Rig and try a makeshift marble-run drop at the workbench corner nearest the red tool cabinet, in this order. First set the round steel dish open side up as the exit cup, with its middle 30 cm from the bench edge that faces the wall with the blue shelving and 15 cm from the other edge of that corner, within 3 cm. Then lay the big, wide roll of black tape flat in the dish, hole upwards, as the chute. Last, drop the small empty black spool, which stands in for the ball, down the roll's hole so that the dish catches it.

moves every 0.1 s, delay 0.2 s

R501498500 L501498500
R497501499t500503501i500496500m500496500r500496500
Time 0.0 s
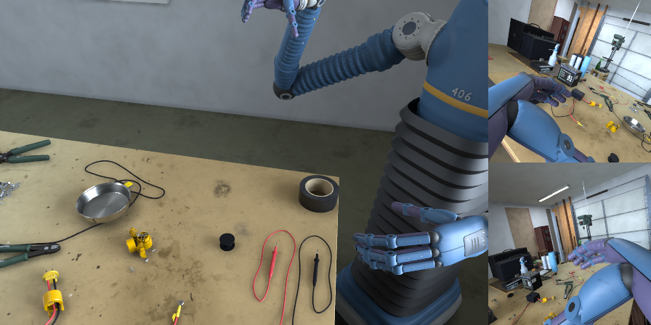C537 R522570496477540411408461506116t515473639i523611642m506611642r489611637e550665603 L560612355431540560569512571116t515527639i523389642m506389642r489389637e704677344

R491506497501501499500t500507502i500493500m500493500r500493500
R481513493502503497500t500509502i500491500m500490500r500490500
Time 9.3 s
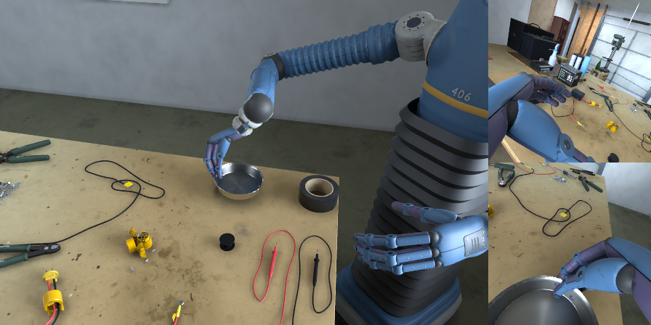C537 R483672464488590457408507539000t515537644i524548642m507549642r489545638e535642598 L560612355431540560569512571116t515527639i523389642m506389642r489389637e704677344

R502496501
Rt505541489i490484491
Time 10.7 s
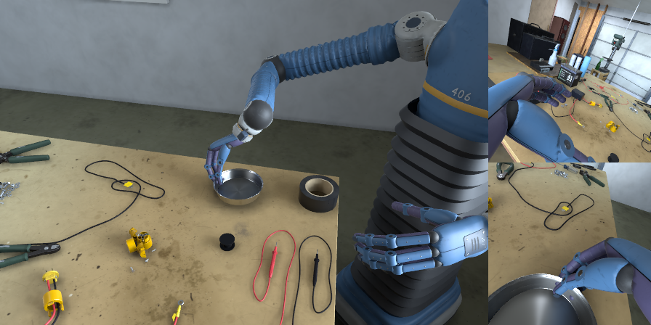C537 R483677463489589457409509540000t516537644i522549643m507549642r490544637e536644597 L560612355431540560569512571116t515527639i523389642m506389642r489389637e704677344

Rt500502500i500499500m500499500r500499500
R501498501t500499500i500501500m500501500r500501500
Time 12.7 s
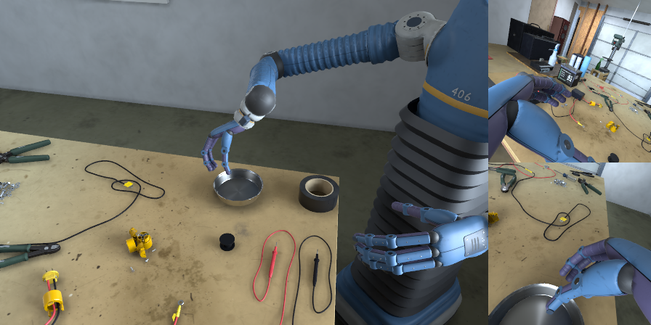C537 R485664463489589457408507539045t515512644i523571643m506571643r490572637e534640596 L560612355431540560569512571116t515527639i523389642m506389642r489389637e704677344

R552496490504487507500
R553498490504487507500
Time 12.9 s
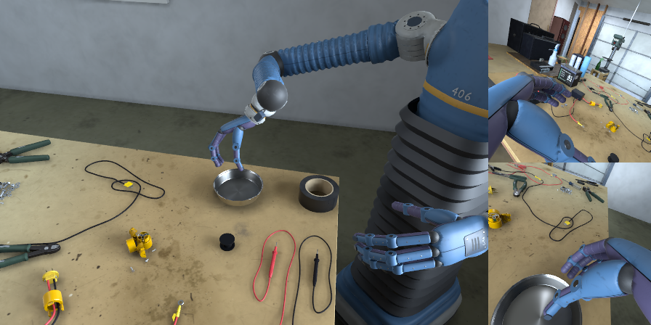C537 R494660461488590458405502532058t515505644i523578643m506578642r490579637e534639596 L560612355431540560569512571116t515527639i523389642m506389642r489389637e705677344

R553499490504488507500
R553499490504488507500
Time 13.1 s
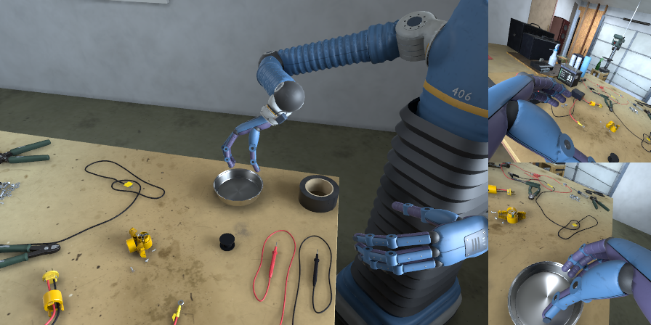C537 R505660458487591460403496523062t515503643i523579643m506579642r490581637e534639596 L560612355431540560569512571116t515527639i523389642m506389642r489389637e705677344

R553499490504487507500
R553500490504487507500
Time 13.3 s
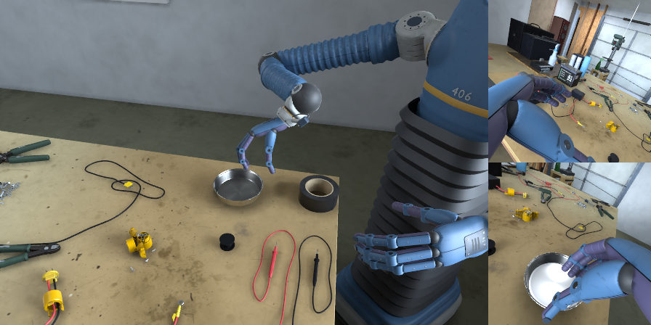C537 R516660456485591462402490514062t515502643i523579643m506579642r490581637e533640594 L560612355431540560569512571116t515527639i523389642m506389642r489389637e705677344

R553500490504488506500
R550499490504489506500
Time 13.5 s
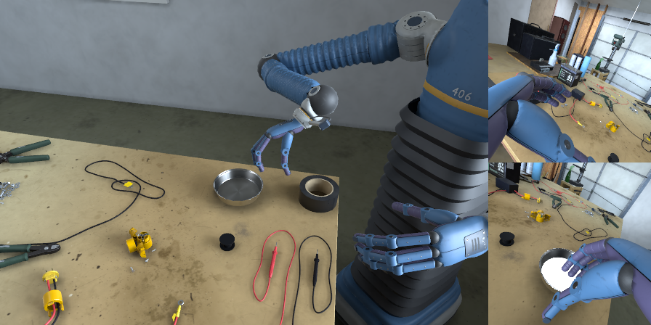C537 R527660454484591463401484504062t515502643i523579642m506579642r490581637e533641592 L560612355431540560569512571116t515527639i523389642m506389642r489389637e705677344

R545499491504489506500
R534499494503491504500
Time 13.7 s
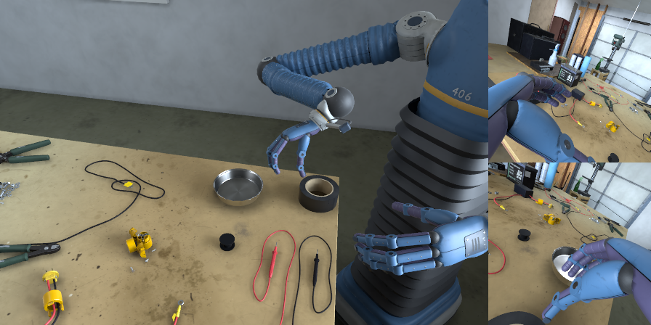C537 R538661452482592464402480496062t515502643i523579643m506579642r490581637e532642588 L560612355431540560569512571116t515527639i523389642m506389642r489389637e705677344

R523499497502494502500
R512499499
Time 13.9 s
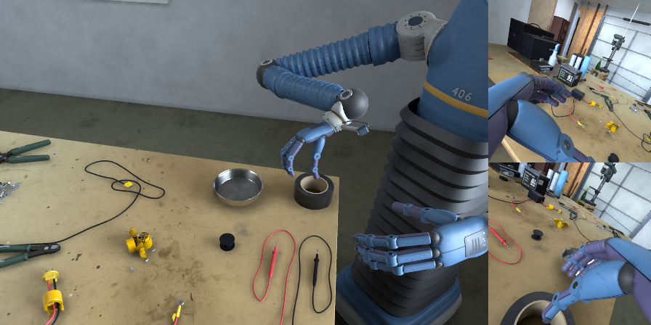C537 R547661450481592466404475487062t515502643i523579643m506579642r490581637e531643583 L560612355431540560569512571116t515527639i523389642m506389642r489389637e704677344

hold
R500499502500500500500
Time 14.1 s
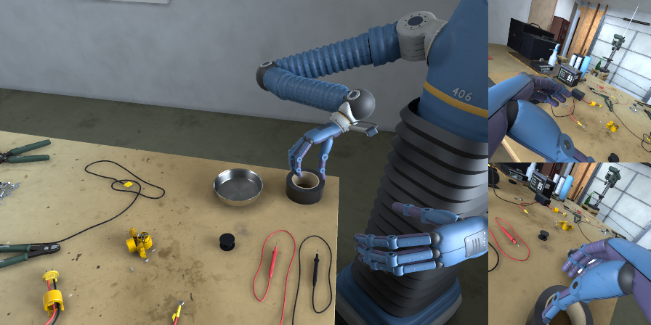C537 R551661449481592466405474484062t515502643i523579643m506579642r490581637e530644580 L560612355431540560569512571116t515527639i523389642m506389642r489389637e704677344

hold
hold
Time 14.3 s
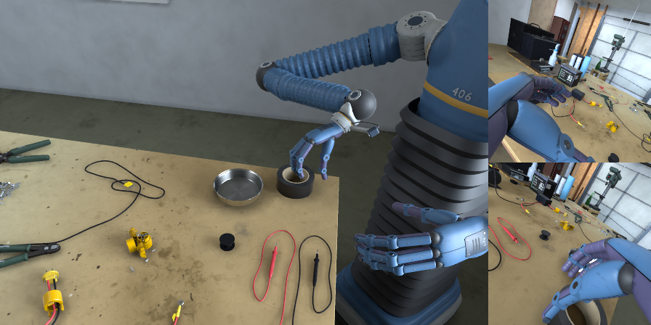C537 R551661449481592466405474484062t515502643i523579643m506579642r490581637e530644579 L560612355431540560569512571116t515527639i523389642m506389642r489389637e705677344

R496498506499501500500
R490499512499503500500
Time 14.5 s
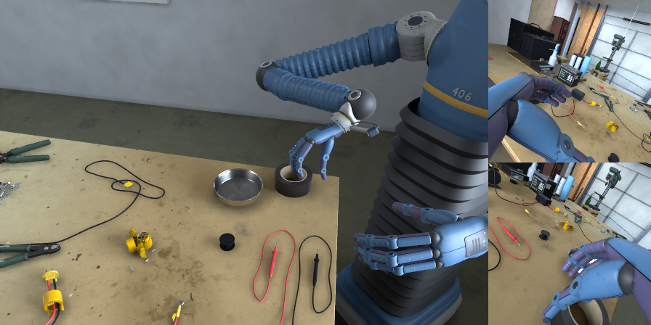C537 R551661449481592466405474484062t515502643i523579643m506579642r490581637e530644580 L560612355431540560569512571116t515527639i523389642m506389642r489389637e705677344

R482499521500506500500
R475499528500508501500
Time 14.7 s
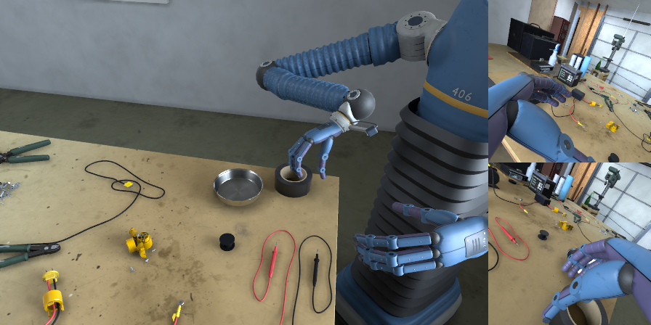C537 R550661450481592466405474485062t515502643i523579643m506579642r490581637e531643581 L560612354431540560569512571116t515527639i523389642m506389642r489389637e705677344

R472499531500508501500
R474499529500508500500
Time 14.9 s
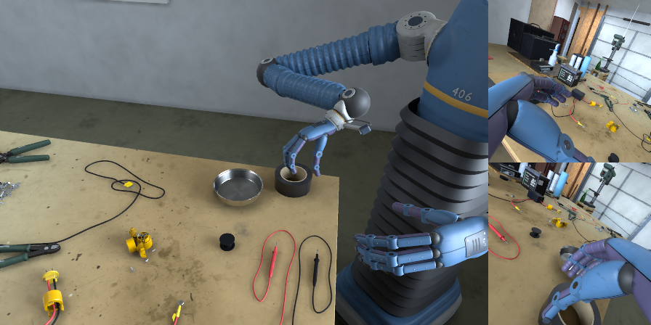C537 R546661455479592467404474490062t515502643i523579642m506579642r490581637e531642585 L560612354431540560569512571116t515527639i523389642m506389642r489389637e705677344

R480499523500507500500
R487500515
